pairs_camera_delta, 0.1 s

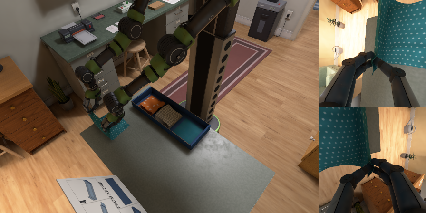R -408 26 1118, -29 88 36, -63 11 -77, 0, tips 0 -7 147, 12 5 147, -12 4 148. L -287 117 1034, -55 64 54, 63 -11 77, 0, tips 0 6 146, 12 -5 148, -12 -5 147. Base. Camera 950, -7 -64 -77

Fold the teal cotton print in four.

R: position x=-1 y=+0 z=+0 thumb thumb_x=+0 thumb_y=+12 thumb_z=-5 index index_x=+0 index_y=-9 index_z=-4 middle middle_x=+0 middle_y=-10 middle_z=-4 | L: position x=+0 y=+0 z=+0 rotation rx=+0.1 ry=+0.3 rz=-0.2 grip=+1 thumb thumb_x=+0 thumb_y=-10 thumb_z=-5 index index_x=+0 index_y=+9 index_z=-5 middle middle_x=+0 middle_y=+8 middle_z=-4 | base forward=+0 left=+0 turn_left=+0.0
